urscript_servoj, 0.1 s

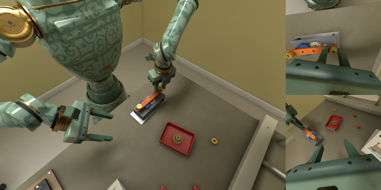R joints 49 74 -45 127 -114 50 -16, 484 -224 176, 51 58 -64, 75 -66 0, 66. L joints 114 19 -120 101 -102 75 -145, 469 78 92, 1 1 -100, 35 94 2, 32. Torso joints 286. Base. Camera 677 -265 588, -39 42 -82, 73 68 0
servoj([0.8475, 1.2945, -0.7803, 2.2167, -1.9889, 0.8805, -0.2776]) # right
rq_move(102) # right
servoj([1.9891, 0.3324, -2.0951, 1.7635, -1.7807, 1.3108, -2.5312]) # left
rq_move(182) # left
set_torso([0.286])
set_base([0.000, 0.000, 0.0000])

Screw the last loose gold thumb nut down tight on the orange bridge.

servoj([0.8466, 1.2950, -0.7804, 2.2163, -1.9880, 0.8792, -0.2783]) # right
servoj([1.9689, 0.3455, -2.0684, 1.7672, -1.8133, 1.3372, -2.0791]) # left
set_base([0.000, 0.000, 0.0002])
